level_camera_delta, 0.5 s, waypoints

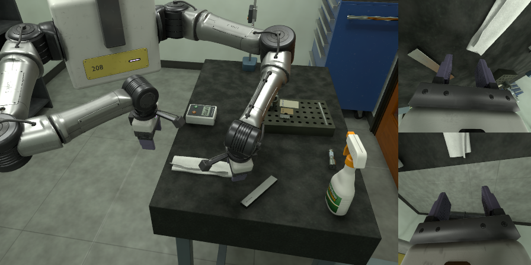R -149 583 732, 4 98 20, -16 20 -97, 65. L 100 652 662, -1 94 34, -18 -34 92, 48. Base. Camera 722, -1 62 79, 100 1 0

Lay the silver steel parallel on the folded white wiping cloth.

R459451517477500504515 L542502488480464493500 B500500500
